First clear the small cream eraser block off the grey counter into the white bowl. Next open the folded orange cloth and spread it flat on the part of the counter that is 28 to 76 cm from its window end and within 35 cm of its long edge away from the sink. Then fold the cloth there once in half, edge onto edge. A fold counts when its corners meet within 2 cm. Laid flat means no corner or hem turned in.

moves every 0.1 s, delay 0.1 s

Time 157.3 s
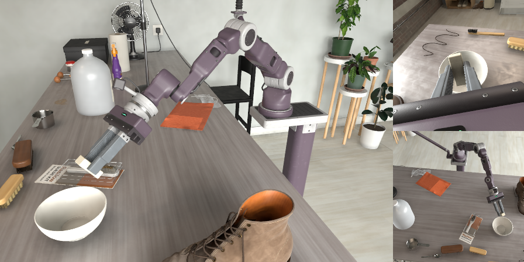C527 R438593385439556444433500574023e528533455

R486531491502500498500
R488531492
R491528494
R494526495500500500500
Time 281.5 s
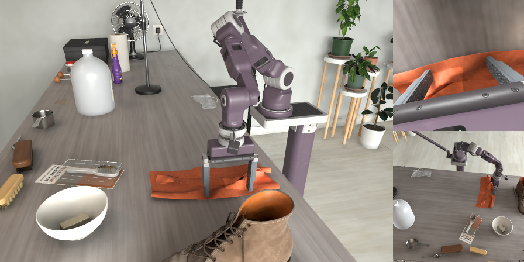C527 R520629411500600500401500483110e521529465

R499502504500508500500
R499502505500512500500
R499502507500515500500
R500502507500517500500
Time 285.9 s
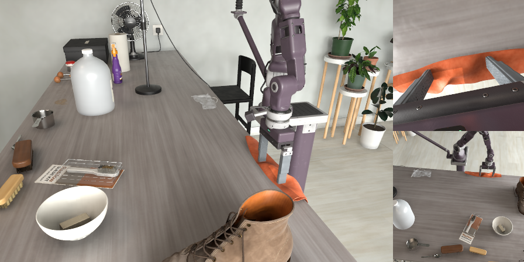C527 R555629435500600500476500597110e560507465

hold
hold
hold
hold
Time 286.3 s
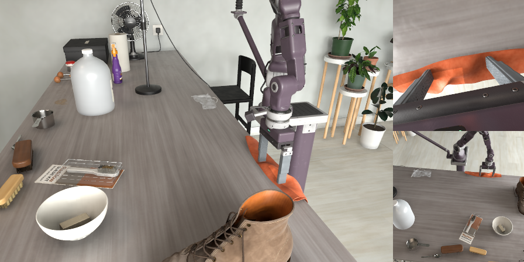C527 R555629435500600500476500597110e560507465

hold
hold
hold
hold
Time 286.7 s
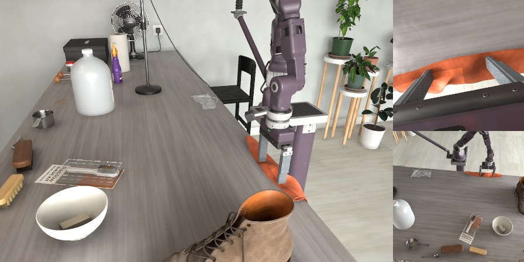C527 R555629435500600500476500597110e560507465

hold
hold
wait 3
R495502499
R486502498
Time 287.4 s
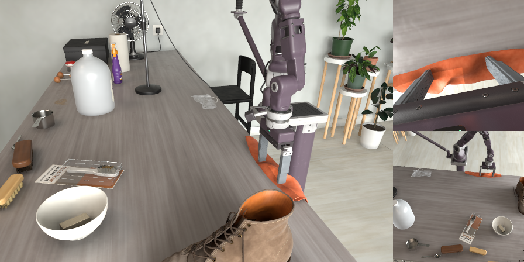C527 R555629435500600500476500597110e560507465

R476502496
R469502494
R465502493500500500500
R465502493
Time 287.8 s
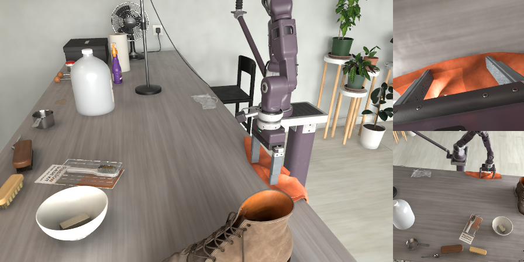C527 R547629434500600500475500597110e554508465

R464502493
R465502493
R465502494
R464502494
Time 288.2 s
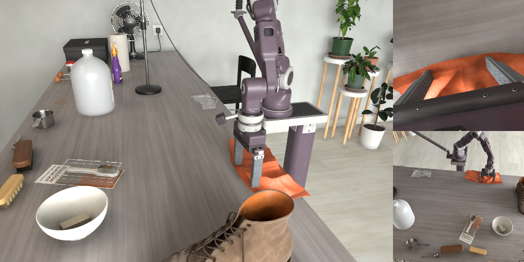C527 R534629431501600500475500597110e544511466

R465502493
R465502493
R465502494
R465502494
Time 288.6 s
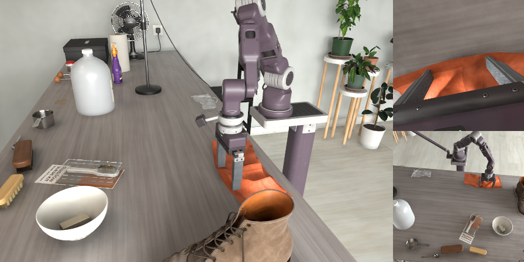C527 R520629428501600500475500597110e536515467

R470502494
R477502495
R485502498
hold
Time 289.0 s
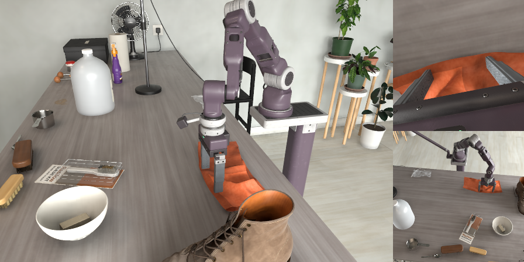C527 R509629426501600500476500597110e529520467

hold
R499502500
hold
R500497500
R500488500
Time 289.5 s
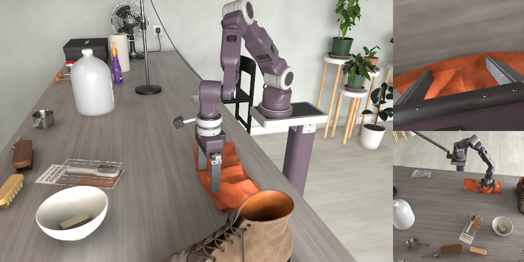C527 R507629426500600500475500597110e529520467

R501477500
R502463500
R505453499
R509447498501501500500
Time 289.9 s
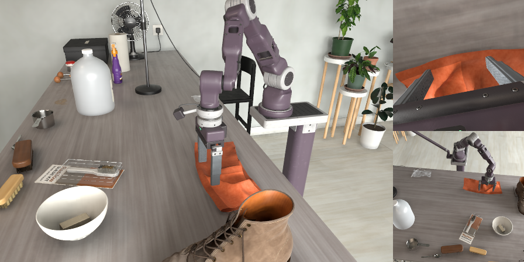C527 R507620426500600500475500597110e531516471

R513444497
R516444498500502500500
R517445498500502499500
R516450498500502499500
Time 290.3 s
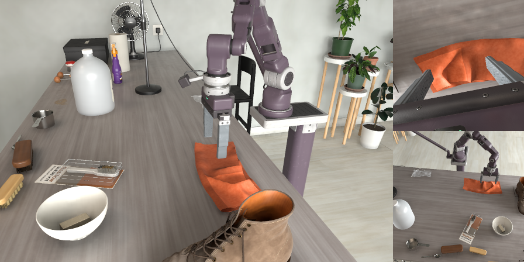C527 R512598425499600500477500597110e539508477

R515456497
R512465498501501500500
R507477499501501500500
R504489500
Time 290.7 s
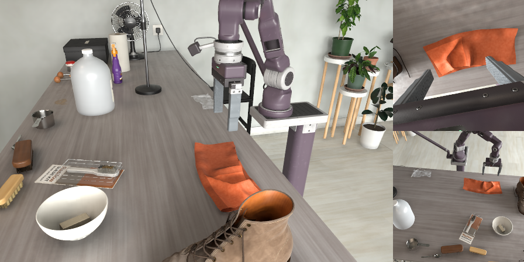C527 R518580424499600500479500598110e546503480

hold
hold
hold
R503509498500498500495
R507519496500496500484
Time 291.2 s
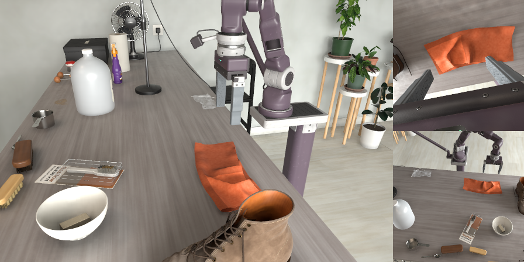C527 R519577424499600500480500598110e547503480

R512531494500493499500
R516540493500491499472e494505493
R519546492500489500500e493507490
R521549491499489500477
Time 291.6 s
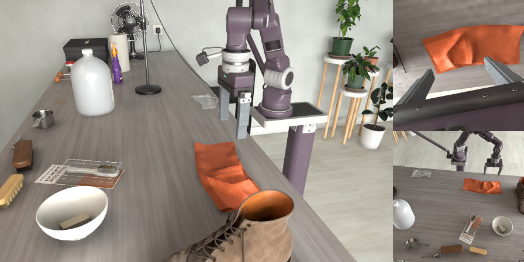C527 R523589422500600501471499596094e545505477

R521549490499489499500
R520548491499489499493
R516543493499491500500
R512539495499493500500
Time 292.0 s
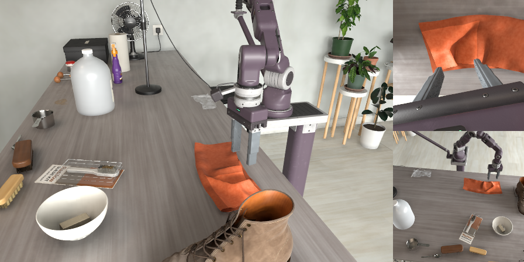C527 R531608418501600500457500590064e543509470

R507533496499496500500
R503530498
R501523500
R500517500
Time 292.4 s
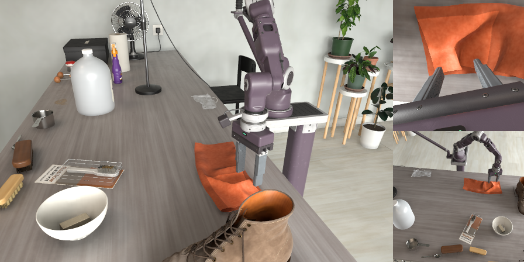C527 R534623417501600500451500587064e542514463

R500512500500500500500
R500509499
R500505500
hold
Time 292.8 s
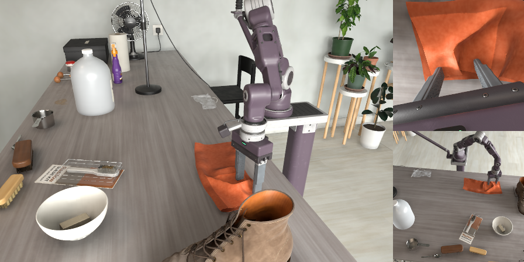C527 R534629417501600500451500587064e541517460

hold
R500503499500500500506
R501504497500500500513
R502504496
R503504496500500500516
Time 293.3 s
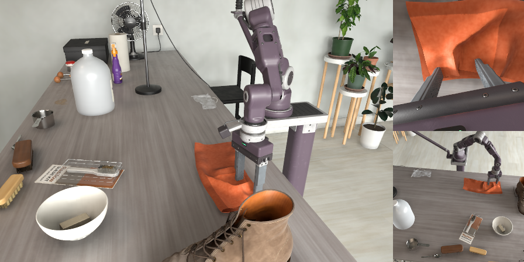C527 R535629416501600500451501587075e541517460

R502504497
R502504497500500500508
R503504496
R503504496
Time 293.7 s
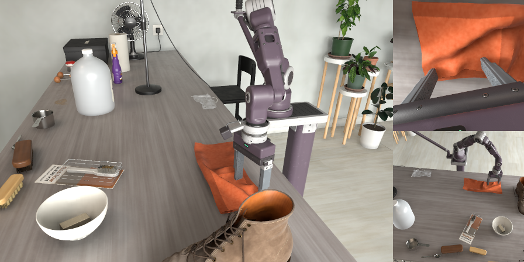C527 R535629415500600500451500587090e542518459

hold
hold
hold
R501504498500500499506
R502505497
